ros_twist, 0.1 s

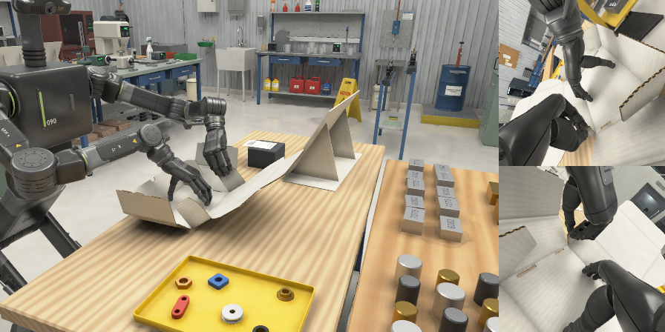R 537 14 15, 3 1 -100, 96 27 3, 96, tips 14 -13 122, 22 106 124, 5 107 125, -13 107 122, -28 103 103. L 590 121 67, 34 5 -94, -16 99 0, 0, tips 11 -38 123, 17 -50 123, 5 -52 125, -13 -55 121, -27 -55 110. Base. Camera 1115 -910 538, -36 86 -36, 92 38 1

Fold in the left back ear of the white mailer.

right_twist: {linear: {x: 0.000, y: 0.000, z: 0.000}, angular: {x: 0.00, y: 0.00, z: 0.00}}
right_gripper: {position: 0.089}
right_thumb: {thumb_x: 0.000, thumb_y: 0.000, thumb_z: 0.000}
right_index: {index_x: 0.000, index_y: 0.000, index_z: 0.000}
right_middle: {middle_x: 0.000, middle_y: 0.000, middle_z: 0.000}
right_ring: {ring_x: 0.000, ring_y: 0.000, ring_z: 0.000}
right_little: {little_x: 0.000, little_y: 0.000, little_z: 0.000}
left_twist: {linear: {x: -0.052, y: -0.010, z: -0.053}, angular: {x: -0.07, y: 0.50, z: -0.09}}
left_gripper: {position: 0.000}
left_thumb: {thumb_x: 0.011, thumb_y: 0.002, thumb_z: 0.006}
left_index: {index_x: -0.004, index_y: 0.010, index_z: -0.008}
left_middle: {middle_x: 0.000, middle_y: 0.000, middle_z: 0.000}
left_ring: {ring_x: 0.000, ring_y: 0.000, ring_z: 0.000}
left_little: {little_x: 0.000, little_y: 0.000, little_z: 0.000}
cmd_vel: {linear: {x: 0.000, y: 0.000}, angular: {z: 0.00}}
